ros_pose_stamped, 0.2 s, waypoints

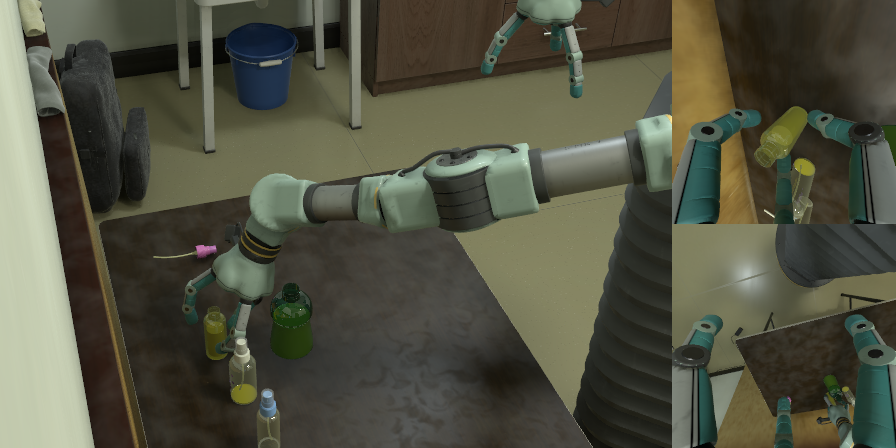R 389 -22 350, 0 0 -100, 0 100 0, 142, tips 0 -82 147, 71 41 147, -71 41 147. L 697 455 53, 31 31 -90, -19 -90 -38, 61, tips 0 39 147, 33 -19 147, -33 -19 146. Camera 43 1376 1146, 35 -70 -62, -89 -46 2
right_pose: {position: {x: 0.3894, y: -0.0222, z: 0.3505}, orientation: {x: 0.000, y: -1.000, z: 0.001, w: 0.001}}
right_gripper: {position: 0.1421}
right_thumb: {thumb_x: 0.0000, thumb_y: -0.0818, thumb_z: 0.1467}
right_index: {index_x: 0.0707, index_y: 0.0407, index_z: 0.1467}
right_middle: {middle_x: -0.0707, middle_y: 0.0407, middle_z: 0.1467}
left_pose: {position: {x: 0.6968, y: 0.4551, z: 0.0527}, orientation: {x: -0.966, y: 0.126, z: -0.136, w: 0.180}}
left_gripper: {position: 0.0606}
left_thumb: {thumb_x: 0.0000, thumb_y: 0.0385, thumb_z: 0.1467}
left_index: {index_x: 0.0333, index_y: -0.0187, index_z: 0.1468}
left_middle: {middle_x: -0.0330, middle_y: -0.0191, middle_z: 0.1463}

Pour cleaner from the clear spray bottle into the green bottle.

right_pose: {position: {x: 0.3894, y: -0.0222, z: 0.3505}, orientation: {x: 0.000, y: -1.000, z: 0.000, w: 0.001}}
left_pose: {position: {x: 0.6958, y: 0.4548, z: 0.0535}, orientation: {x: -0.966, y: 0.126, z: -0.136, w: 0.180}}
left_gripper: {position: 0.0608}
left_thumb: {thumb_x: 0.0000, thumb_y: 0.0389, thumb_z: 0.1463}
left_index: {index_x: 0.0336, index_y: -0.0188, index_z: 0.1468}
left_middle: {middle_x: -0.0334, middle_y: -0.0194, middle_z: 0.1466}
